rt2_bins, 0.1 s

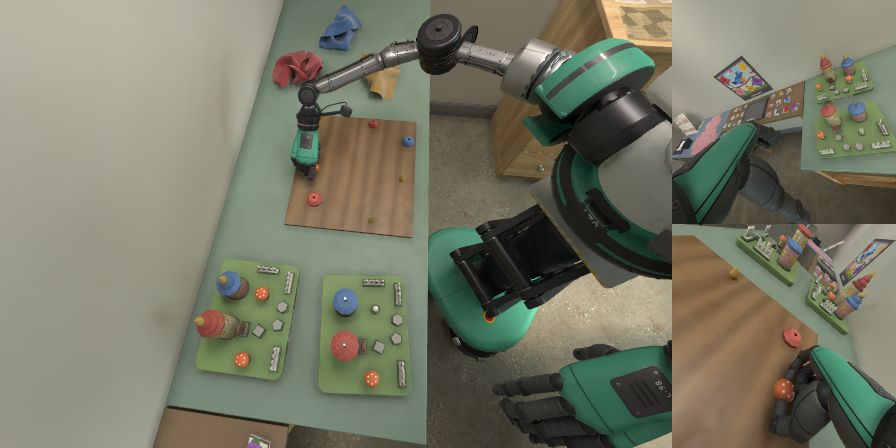R 539 -476 4, 0 0 -100, 54 84 0, 15, tips 17 25 106, 17 66 107, 6 44 72, -10 40 64, -21 39 58. L 438 152 361, 0 0 -100, -100 0 0, 96, tips 15 12 123, 21 -106 124, 4 -106 125, -13 -107 122, -28 -104 102. Base. Camera 655 30 797, -12 -37 -92, -92 39 -3

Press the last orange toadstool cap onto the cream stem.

0 128 128 128 128 128 128 255 128 129 128 129 126 128 128 128 127 128 128 127 128 128 128 128 128 128 128 128 128 0 128 128 128 128 128 128 128 128 128 128 128 128 128 128 128 128 128 128
